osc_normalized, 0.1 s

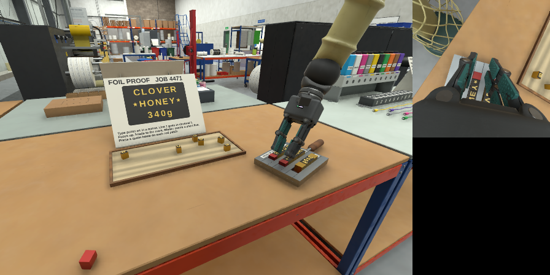R 479 -368 942, -2 54 -84, 100 4 0, 28. Base. Camera 225 105 1210, 72 -55 -43, -61 -80 0

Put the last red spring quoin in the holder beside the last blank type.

[-0.001, 0.007, 0.001, 0.002, -0.006, -0.007, 0.49, 0.000, 0.000, 0.000]
